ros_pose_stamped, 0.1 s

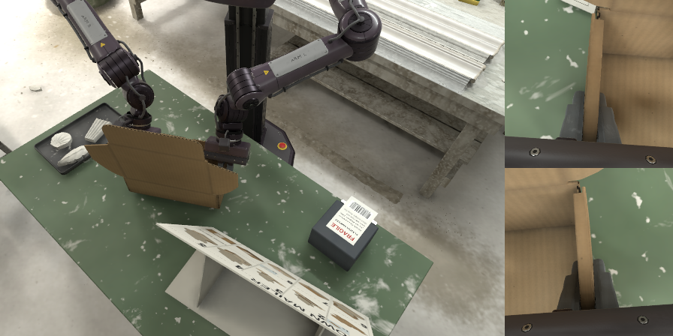R 594 -157 855, 51 0 -86, 0 -100 0, 9. L 589 83 855, 50 0 -87, 0 -100 0, 9. Base. Camera 1128 254 1690, -59 -10 -80, -21 98 3
right_pose: {position: {x: 0.5941, y: -0.1570, z: 0.8551}, orientation: {x: -0.965, y: 0.000, z: -0.262, w: 0.001}}
right_gripper: {position: 0.0089}
left_pose: {position: {x: 0.5889, y: 0.0835, z: 0.8554}, orientation: {x: 0.966, y: -0.001, z: 0.259, w: 0.001}}
left_gripper: {position: 0.0089}
base: {forward: 0.0000, left: 0.0000, turn_left: 0.000}

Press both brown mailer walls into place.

right_pose: {position: {x: 0.5937, y: -0.1565, z: 0.8508}, orientation: {x: -0.965, y: 0.000, z: -0.262, w: 0.001}}
right_gripper: {position: 0.0001}
left_pose: {position: {x: 0.5885, y: 0.0838, z: 0.8482}, orientation: {x: 0.966, y: -0.001, z: 0.259, w: 0.001}}
left_gripper: {position: 0.0000}
base: {forward: 0.0000, left: 0.0001, turn_left: 0.000}
